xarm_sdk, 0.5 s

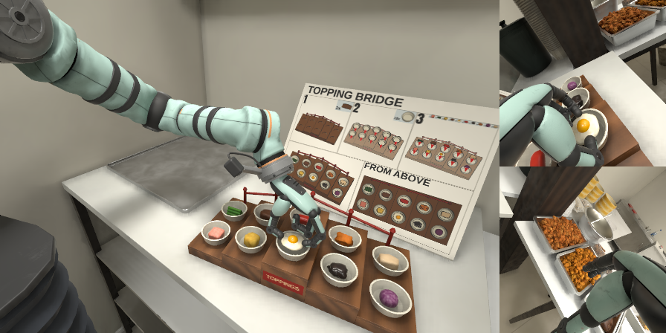R 390 -210 284, 0 0 -100, 100 0 0, 81, tips 13 -10 103, 18 89 104, 3 89 105. L 429 301 76, -4 -31 -95, -99 13 0, 19, tips 13 -17 90, 14 -60 91, 6 -38 54. Base. Camera 448 -19 394, -25 84 -48, 96 29 1
right.set_servo_cartesian([389.7, -210.0, 283.9, -179.7, 0.1, 90.0])
right.set_gripper_position(850)
right.move_thumb(12.6, -10.3, 103.3)
right.move_index(17.8, 89.0, 104.3)
right.move_middle(3.4, 89.5, 105.3)
left.set_servo_cartesian([429.4, 301.1, 76.3, -179.8, -17.9, -97.6])
left.set_gripper_position(201)
left.move_thumb(13.4, -17.2, 90.4)
left.move_index(13.8, -60.1, 91.4)
left.move_middle(5.6, -37.6, 54.3)
base.move(0.0, 0.0, 0.0)

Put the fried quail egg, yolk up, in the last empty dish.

left.set_servo_cartesian([430.3, 300.5, 75.2, -179.8, -17.9, -97.6])
left.set_gripper_position(166)
left.move_thumb(13.4, -18.2, 90.4)
left.move_index(14.1, -55.4, 90.0)
left.move_middle(5.6, -37.6, 54.2)
